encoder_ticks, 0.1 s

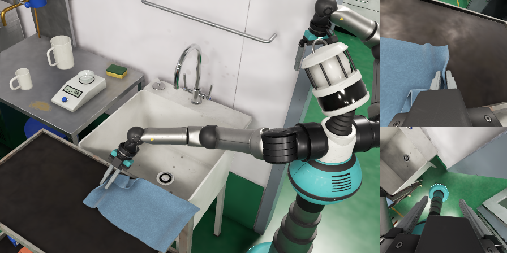R joints 123 26 -77 90 -58 115 -106, 334 -61 1287, 0 0 -100, 0 -100 0, 80. L joints 56 23 82 60 -74 -59 68, 255 711 902, -22 58 -78, 66 68 32, 13. Torso joints 292. Camera -708 677 2072, 70 -21 -68, -24 -97 4
3444,2345,1173,3068,1389,3358,847,80,2682,2305,2982,2730,1207,1380,2819,13,292

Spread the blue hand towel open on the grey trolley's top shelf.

3444,2345,1173,3068,1389,3358,847,80,2687,2301,2982,2747,1224,1392,2805,22,292
